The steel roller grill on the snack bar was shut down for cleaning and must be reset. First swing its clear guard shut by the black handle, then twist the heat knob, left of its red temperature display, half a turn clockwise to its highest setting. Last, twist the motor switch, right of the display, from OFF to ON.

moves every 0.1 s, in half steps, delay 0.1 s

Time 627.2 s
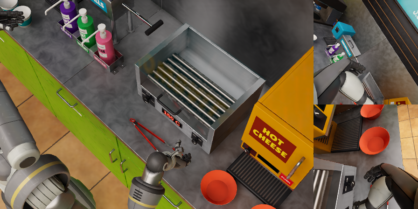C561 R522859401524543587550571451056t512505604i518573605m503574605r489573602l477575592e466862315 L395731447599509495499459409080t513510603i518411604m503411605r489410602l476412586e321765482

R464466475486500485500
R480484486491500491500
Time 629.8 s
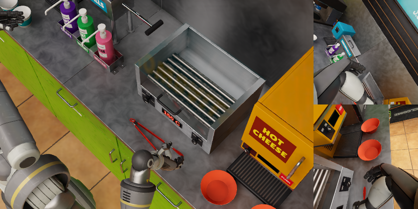C561 R516852397528549583556561445057t512505604i518573605m503574605r489573602l477575592e468857309 L395731447599509495499459409080t513510603i518411604m503411605r489410602l476412586e321765481

hold
hold
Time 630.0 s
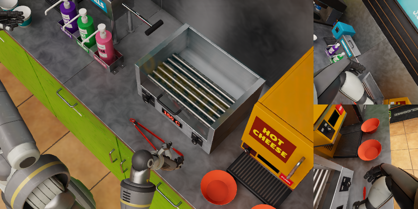C561 R516852397528549583556561445057t512505604i518573605m503574605r489573602l477575592e468857309 L395731447599509495499459409080t513510603i518411604m503411605r489410602l476412586e321765481

hold
hold
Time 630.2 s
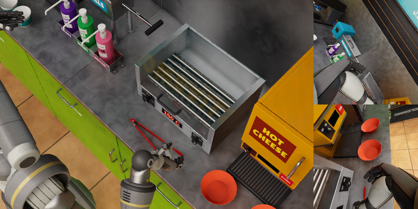C561 R516852397528549583556561445057t512505604i518573605m503574605r489573602l477575592e468857309 L395731447599509495499459409080t513510603i518411604m503411605r489410602l476412586e321765481

hold
hold
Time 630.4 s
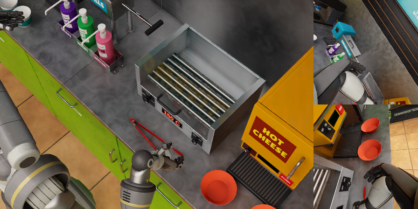C561 R516852397528549583556561445057t512505604i518573605m503574605r489573602l477575592e468857309 L395731447599509495499459409080t513510603i518411604m503411605r489410602l476412586e321765481

hold
hold
